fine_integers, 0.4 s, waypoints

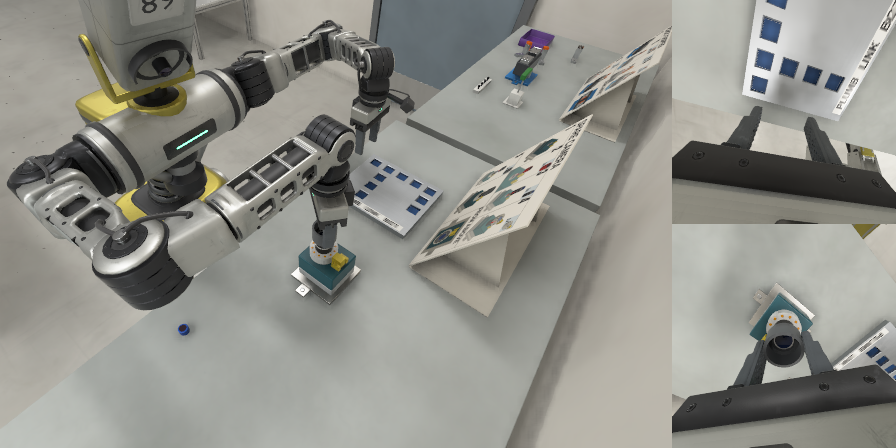R 398 42 142, 0 0 -100, -74 67 0, 47. L 294 368 107, 0 0 -100, 0 -100 0, 58. Base. Camera 637 -310 665, -34 55 -76, 82 57 5
39787,4156,14214,12763,-28674,18,4682,29356,36839,10723,31412,-7,18,5844,0,0,0

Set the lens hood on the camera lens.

39658,4211,14115,11627,-29159,14,4382,29351,36812,10744,31403,32,2,5844,0,0,0
